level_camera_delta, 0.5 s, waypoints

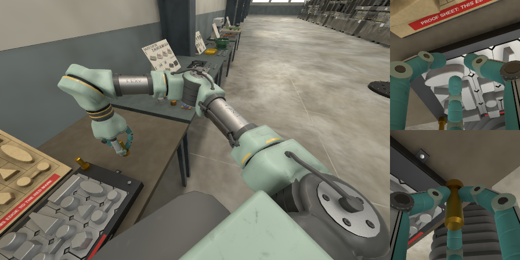R -260 377 293, 0 100 -2, 100 0 -8, 11, tips 0 -15 145, 11 6 145, -11 6 144. L -583 374 32, -1 100 -1, 13 1 99, 26, tips 0 21 146, 18 -10 147, -19 -10 147. Base. Camera 493, 0 70 72, 100 0 0

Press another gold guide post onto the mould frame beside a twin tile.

R496496489501500500499t500520488i474483478m525486481 L496501490502500499499t500500500i499500499m500500500 B442582531
